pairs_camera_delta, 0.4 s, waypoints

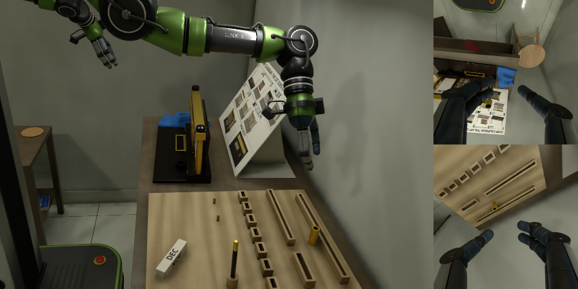R 207 25 813, 27 86 44, 29 -51 81, 40, tips 0 -29 146, 12 28 146, -12 28 146. L -363 -291 1272, 40 77 49, -13 -48 87, 39, tips 0 29 145, 12 -28 146, -12 -28 147. Base. Camera 1423, 7 -87 -48

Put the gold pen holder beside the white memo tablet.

R: position x=+39 y=+2 z=-53 rotation rx=-1.5 ry=-21.2 rz=-13.7 thumb thumb_x=+0 thumb_y=+0 thumb_z=+0 index index_x=+0 index_y=+0 index_z=+0 middle middle_x=+0 middle_y=+0 middle_z=+0 | L: position x=+0 y=+0 z=-1 grip=-1 thumb thumb_x=+0 thumb_y=-1 thumb_z=+0 index index_x=+0 index_y=+0 index_z=+0 middle middle_x=+0 middle_y=+0 middle_z=-1 | base forward=+0 left=+0 turn_left=+0.0
